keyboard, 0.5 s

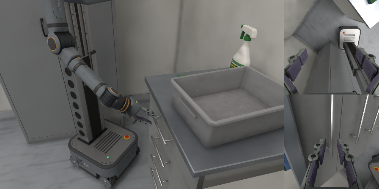R 40 593 702, 75 64 17, -63 77 -14, 28. L 213 113 1202, 0 100 0, -53 0 -85, 106. Camera 650, 0 55 84, 100 0 0

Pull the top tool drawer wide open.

R> d18 f14 w5
